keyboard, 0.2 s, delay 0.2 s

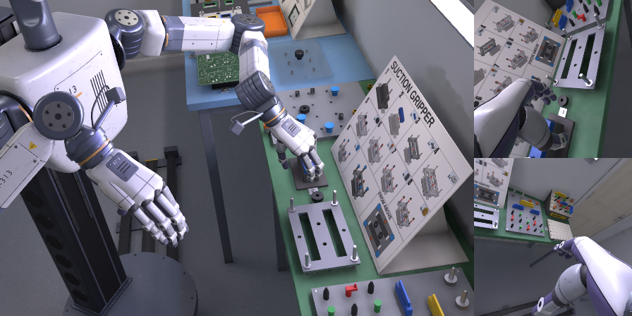R -203 626 605, 0 100 0, 89 0 -45, 96, tips 15 -12 123, 21 106 124, 4 106 125, -13 107 122, -28 104 102. L 64 865 965, 9 99 6, -77 3 64, 62, tips 15 -9 124, 24 -86 125, 6 -86 125, -10 -40 66, -21 -40 59. Base. Camera 1754, -6 64 76, 100 10 0

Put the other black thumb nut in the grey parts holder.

L> d11 f5 s7 k1 q7 j1 x17 thumb 0 -4 0 index 0 4 0 middle 0 4 0
